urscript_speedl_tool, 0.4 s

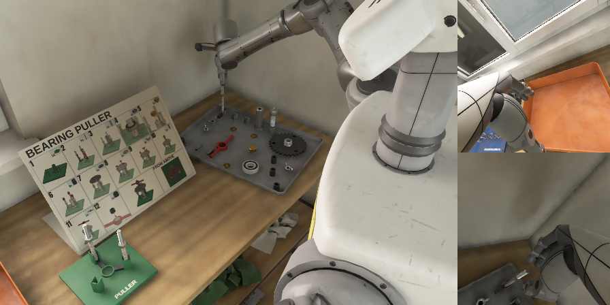R -21 691 1268, 0 100 -1, 4 1 100, 30, tips 15 27 134, 26 73 135, 7 74 135, -11 44 71. L -446 512 246, 0 100 -1, 95 0 -32, 104, tips 9 10 133, 25 -112 135, 6 -113 135, -11 -113 131. Base. Camera 854, 0 63 78, 100 0 0

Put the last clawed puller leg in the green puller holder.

speedl(in_tool([-0.003, 0.017, 0.051, 0.00, 0.00, 0.01]), a=5) # right
rq_move(180) # right
set_thumb([0.000, 0.000, 0.000]) # right
set_index([0.000, 0.000, 0.000]) # right
set_middle([0.000, 0.000, 0.000]) # right
set_ring([0.000, 0.000, 0.000]) # right
speedl(in_tool([0.001, 0.000, 0.000, 0.00, 0.00, 0.00]), a=5) # left
rq_move(0) # left
set_thumb([0.000, 0.000, 0.000]) # left
set_index([0.000, 0.000, 0.000]) # left
set_middle([0.000, 0.000, 0.000]) # left
set_ring([0.000, 0.000, 0.000]) # left
set_base([0.000, 0.000, 0.000])
